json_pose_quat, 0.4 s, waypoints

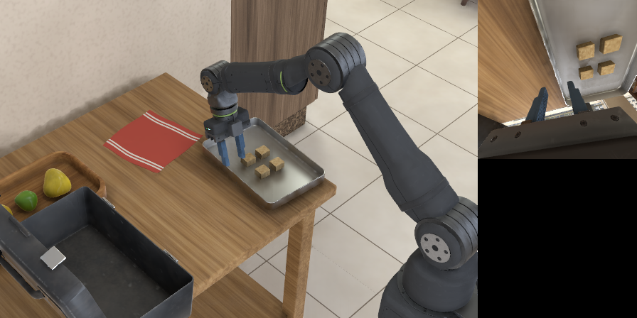R 632 28 83, -29 3 -96, -11 -99 0, 40. Camera -461 1098 1449, 53 -53 -67, -70 -72 2
{"arm": {"position": [0.632, 0.028, 0.083], "rotation": [0.009, -0.988, 0.054, 0.147], "gripper": 0.040}}

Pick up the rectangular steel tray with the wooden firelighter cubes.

{"arm": {"position": [0.631, 0.029, 0.019]}}
